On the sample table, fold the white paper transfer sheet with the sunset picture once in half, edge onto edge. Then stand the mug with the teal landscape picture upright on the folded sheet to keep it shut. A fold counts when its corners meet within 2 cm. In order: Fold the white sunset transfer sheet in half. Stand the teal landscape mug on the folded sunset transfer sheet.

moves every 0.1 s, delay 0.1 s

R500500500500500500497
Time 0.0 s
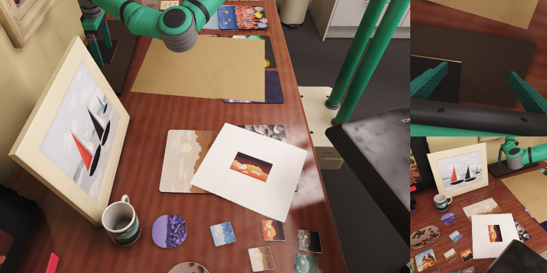C550 R398678506500600500499500400128e479618453

R505500494
R512500485500501500492
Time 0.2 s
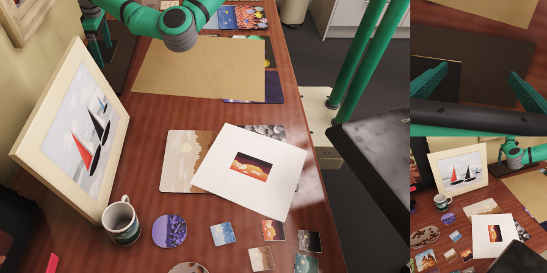C550 R399678505500600500499500400125e480618453

R522500472501502500500
R532500460501504500494
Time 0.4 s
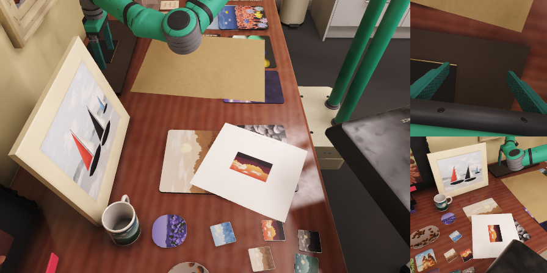C550 R403678499500600500498500400120e485619449

R538500452501504499500
R540500450501504499495
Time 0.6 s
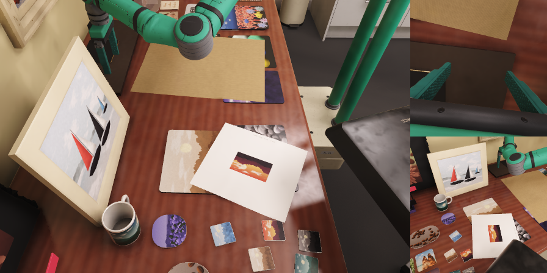C550 R412678489500600501494501400114e496619442

R540500450501504499500
R541499449501504499494
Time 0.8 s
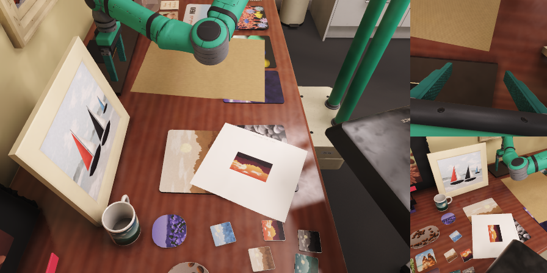C550 R420678478500600502491502400109e508619437

R541500449501504499500
R541500449501504499495
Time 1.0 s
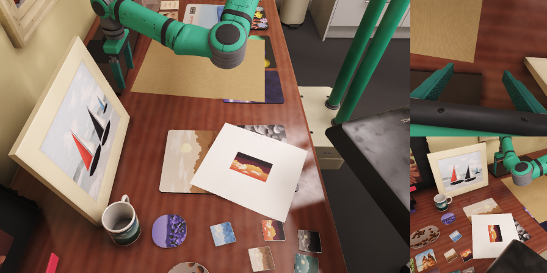C550 R429678467500600503488503401103e520619433

R540500450501504499500
R541500449501504499494
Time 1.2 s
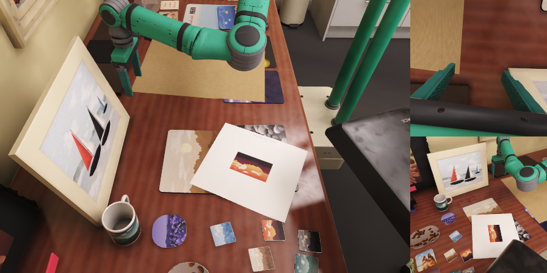C550 R438678457500600504485504401098e532618431

R541500449501504499500
R540499449501504499495
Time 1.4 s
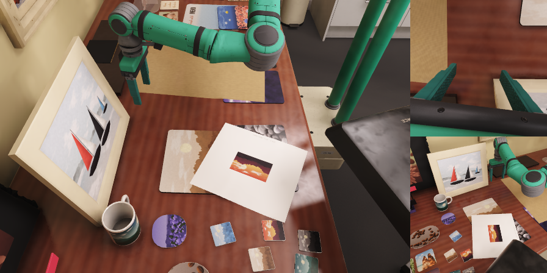C550 R448678446501600505482505402092e543616430

R540499449501504499500
R541500449501504499494
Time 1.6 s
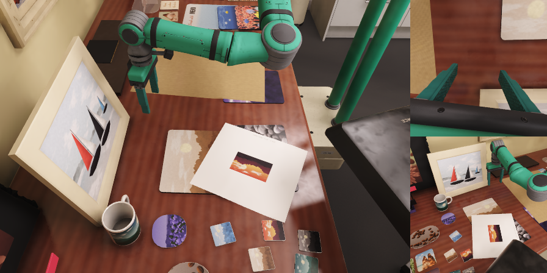C550 R457678435501600506479506402087e552614429

R541501449501504499500
R540501449500504499494
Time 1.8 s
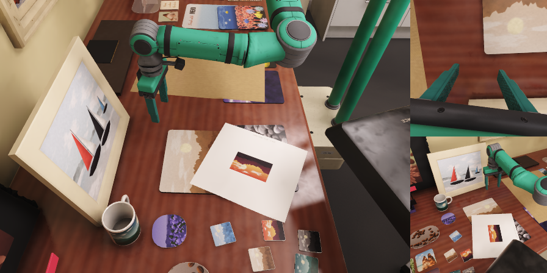C550 R466678424502600507476507403081e561612430

R540501450500504499500
R541502450501504499495
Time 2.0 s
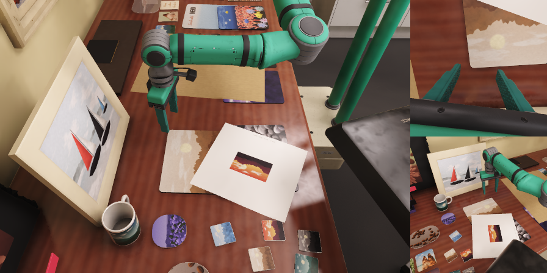C550 R475679413502600508473508404075e567610430

R541504449501504499500
R540506449500504500494
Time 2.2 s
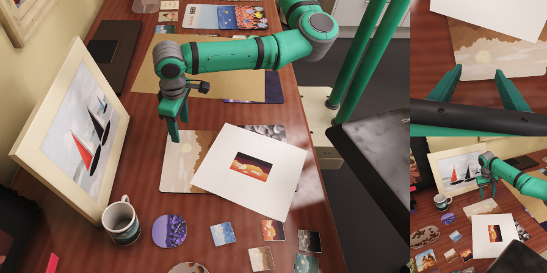C550 R484679402503600509470509405070e572608431

R540507450500504500500
R540507450500504499495
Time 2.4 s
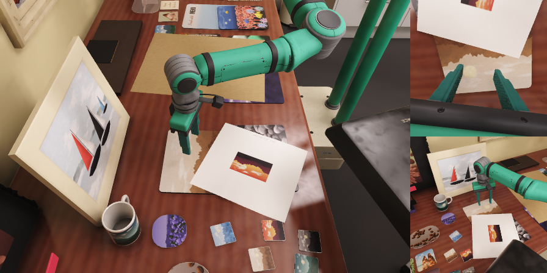C550 R493681391503600509467510406064e575607432

R540508450500504499500
R540510450500504499495
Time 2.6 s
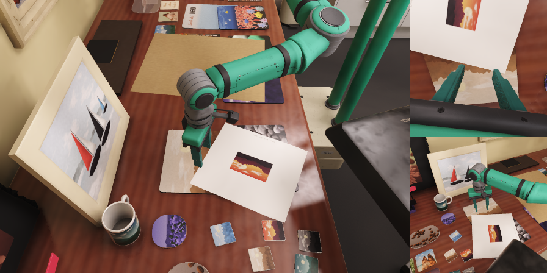C550 R502683381504599510464511407059e576605431

R539510451500504500500
R535509454500504500500
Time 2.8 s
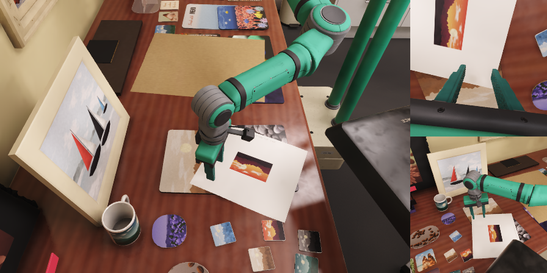C550 R511685370504599511461512409054e575604431

R528507464500503499500
R518505476
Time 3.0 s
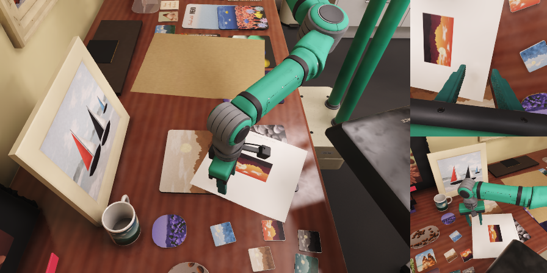C550 R518687362504599512459513410054e573604430

R510502486499501499500
R503501494499501500497
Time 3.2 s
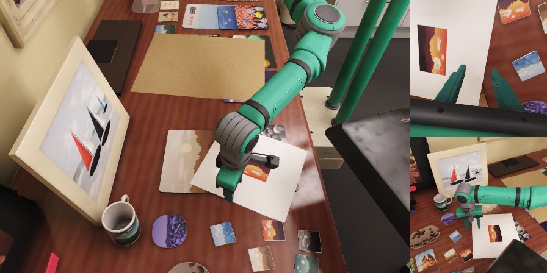C550 R520687359505599512458513410054e571603429

R500500499499500500500
hold
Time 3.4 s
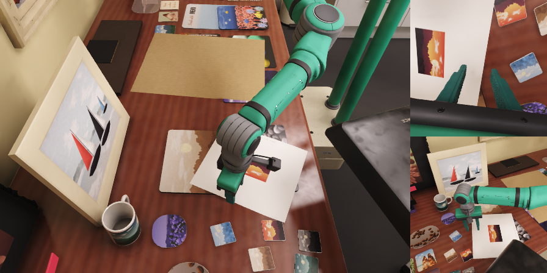C550 R520687358505599511458512410051e571603429

hold
hold
R500510505
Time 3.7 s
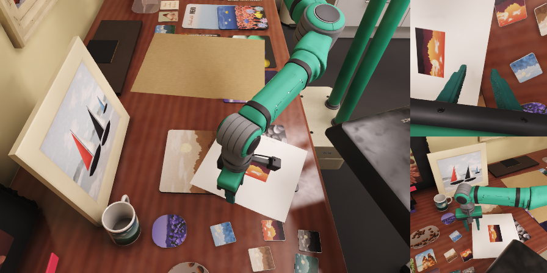C550 R520687358505599511458512410051e571603429

R501520510
R501523509
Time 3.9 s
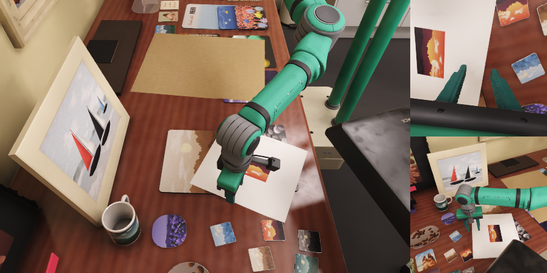C550 R520692361505599511458512410051e573606430

R501520504
R500512501
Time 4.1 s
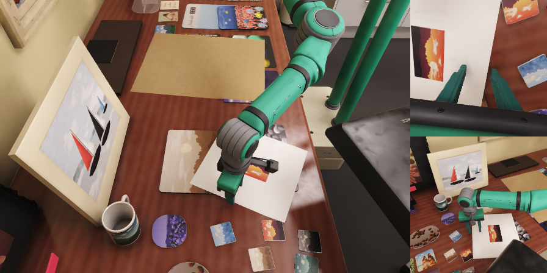C550 R521696362505599511458512410051e573608431

hold
hold
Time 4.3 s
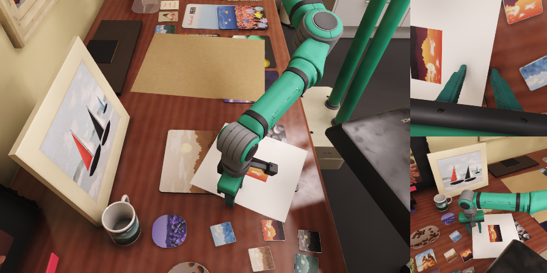C550 R521697362505599511458512410051e572608431

hold
R500500500
R500502500
R500503500
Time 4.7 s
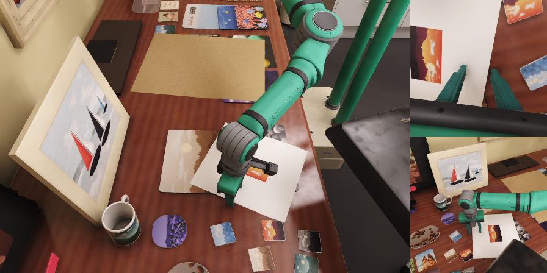C550 R521697361505599511458512410051e572609431

R500504500
R500503500
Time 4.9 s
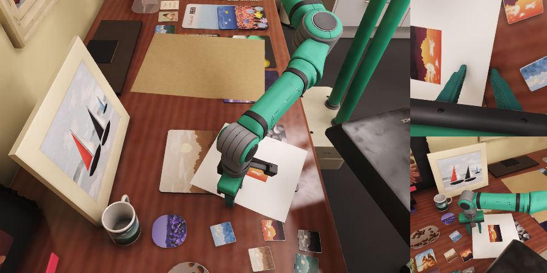C550 R521698361505599511458512410051e572609431

R500500500
hold
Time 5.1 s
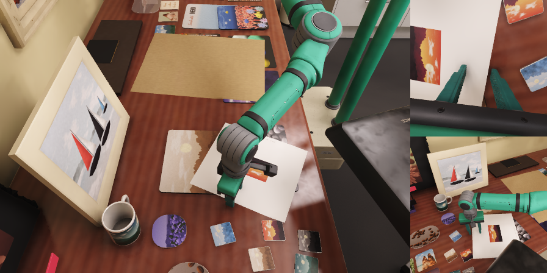C550 R521698361505599511458512410051e572609431

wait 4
R499500501
R500500503
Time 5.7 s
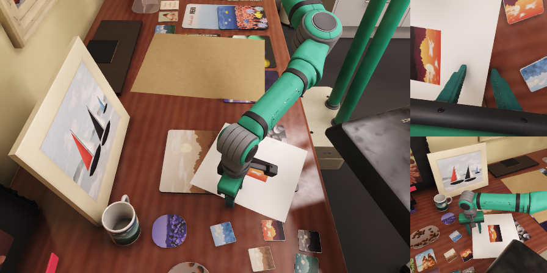C550 R521698361505599511458512410051e572609431

R502500505500499500500
R503500505
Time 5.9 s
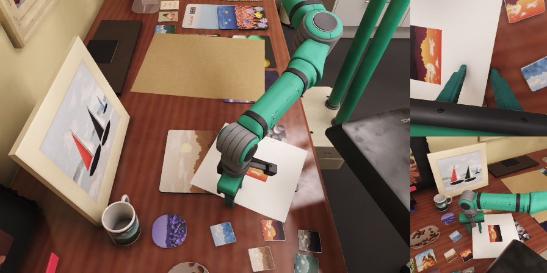C550 R521698363505599511459512410051e573609432

R502500505
R502499504503500498500
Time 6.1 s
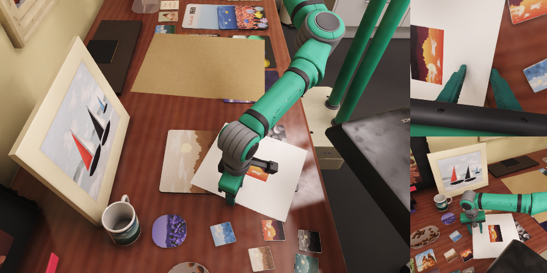C550 R521698364505599511459512410051e575609432

R502497503505500497500
R501496503507500496500
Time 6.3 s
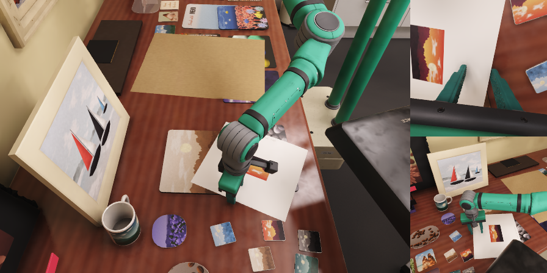C550 R522698364507599515459516410051e572609431

R502494504508500496500
R501492504509500496500
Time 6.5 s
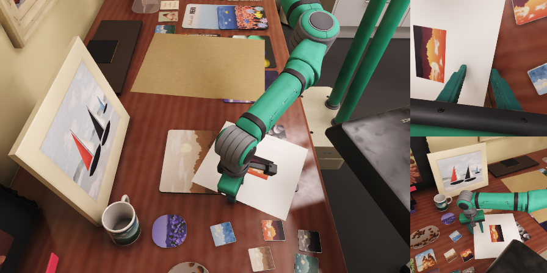C550 R522697365510597521460523411051e567608430

R502491504509500496500
R502490505509500495500
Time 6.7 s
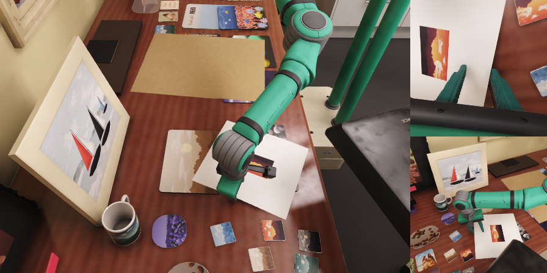C550 R523695366512595527461530413051e562606428

R503489506509500495500
R502488506509500496500
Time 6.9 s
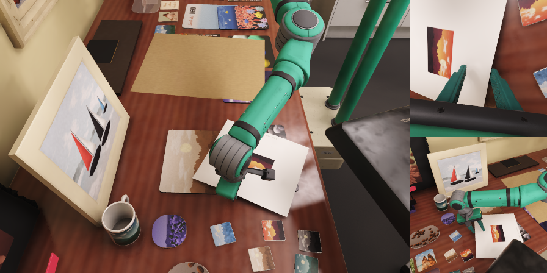C550 R523692367516593534462537415051e556605427

R503488506508500496460
R503488506506500496460
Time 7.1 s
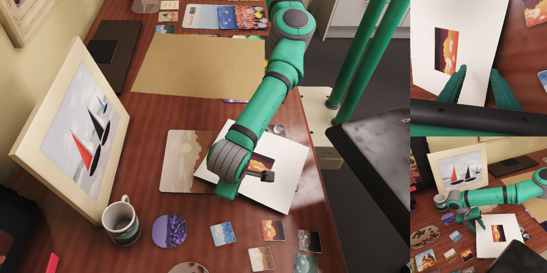C550 R524690369518590540463543418036e551604426

R502489506504500497464
R501493504
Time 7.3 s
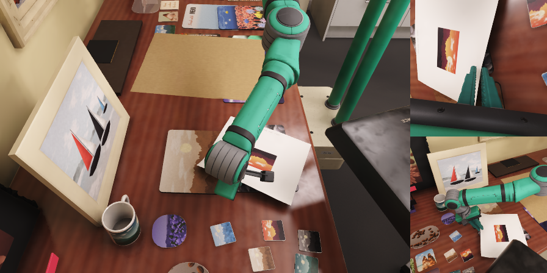C550 R524687370520588542464547419001e549603426

hold
R500500500501500500500
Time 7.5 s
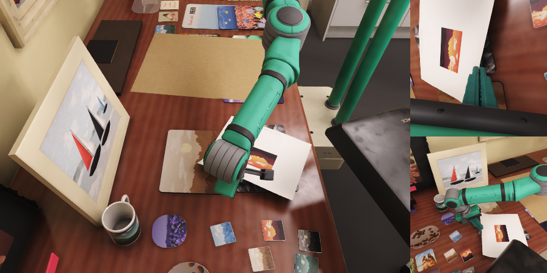C550 R524687370520588543464547420001e550603426

hold
hold
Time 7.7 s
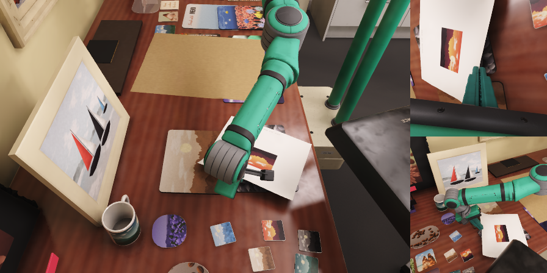C550 R524687370520588544464548420001e548603425

hold
hold
R503495505496501502500
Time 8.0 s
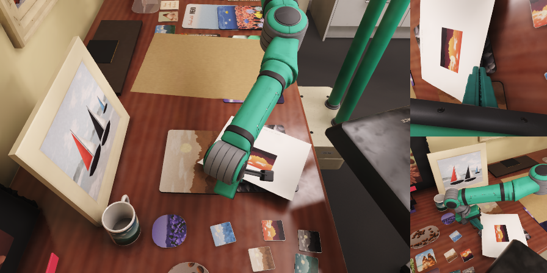C550 R524687370520588544464548420001e548603426

R506488511493501503500
R509483515492500505500
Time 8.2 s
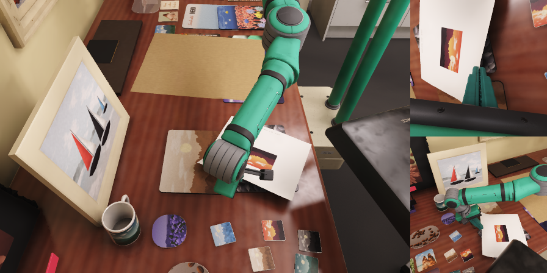C550 R525686371520590539462544418001e561602427

R508481518491500506500
R510480519490501506500
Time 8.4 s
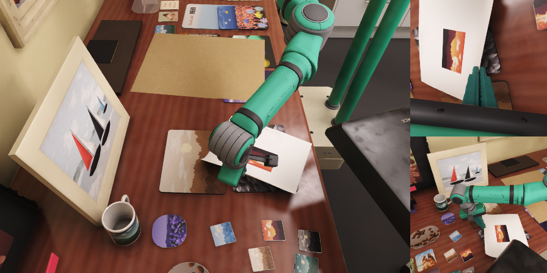C550 R527682375517593533461537416001e575601430

R510481520490501506500
R509484519489500507500
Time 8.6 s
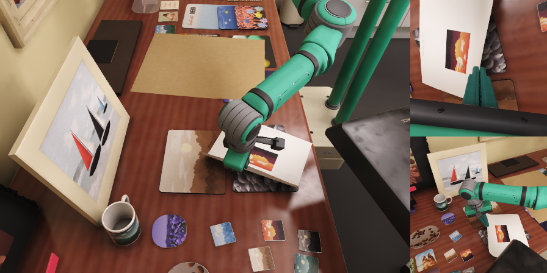C550 R529678379513596525459528413001e587600434

R509487518487500508500
R508491518486501508500e547513531
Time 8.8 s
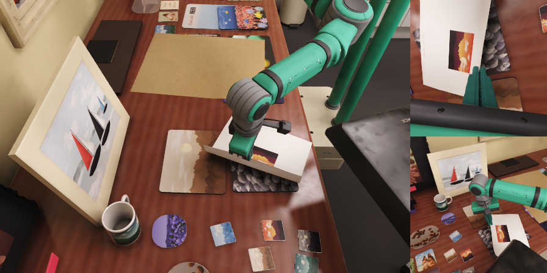C550 R531675383508598516457518411001e598601440

R508493517485500508500e542526536
R508494516484500508500e539529540
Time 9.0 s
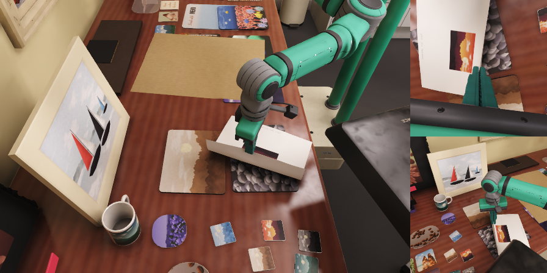C550 R532673387503600505456505410001e607606448

R509495516484500509500
R509496517484500509500
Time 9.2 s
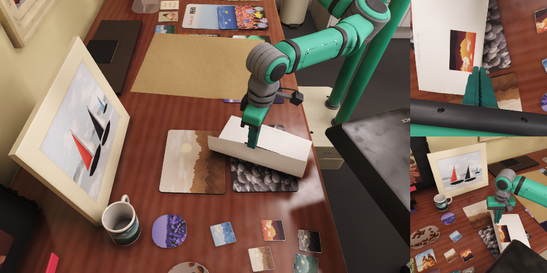C550 R534672390497600492456491410001e615612457

R509498518484500508500
R509499520485500508500
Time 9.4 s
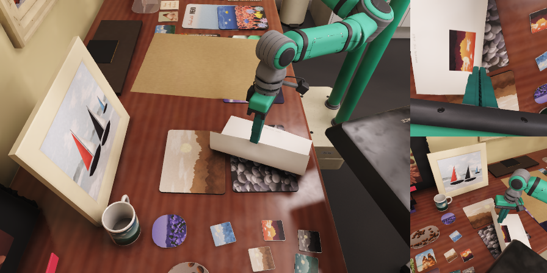C550 R536671394491597480458477412001e622616468

R510501522486500508500
R511503523486500507500
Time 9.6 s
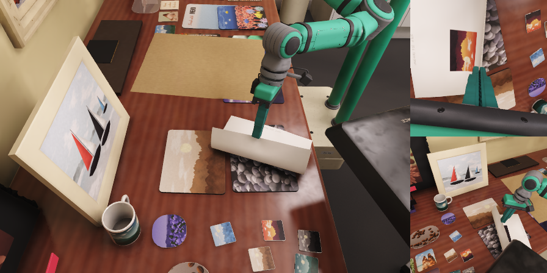C550 R538671399485594469459465416001e628622480

R512505523486500507500
R512506523486500507500
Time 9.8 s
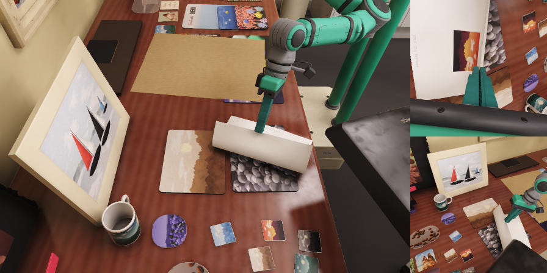C550 R541672404481589459461454420001e632628494

R511507523486500507500
R511509524491501505500
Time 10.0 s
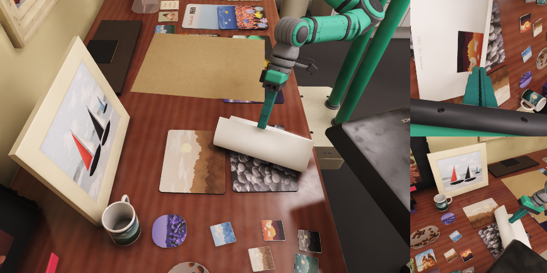C550 R543673409476583449464444425001e634634510

R512512525
R513515525501500500500
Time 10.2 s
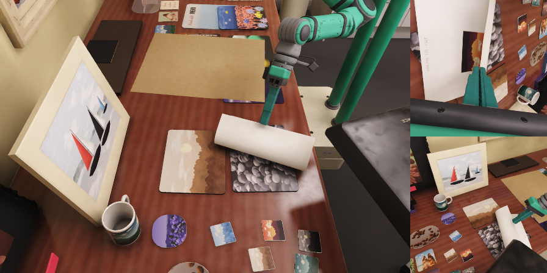C550 R546675414473579445465439429001e634635520

R512517524502500499500
R512518523503500498500e502500528
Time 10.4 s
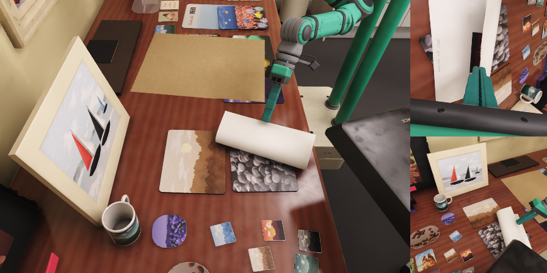C550 R548678419474579445465439428001e635635527

R512519524504500498500
R512519524504500499500
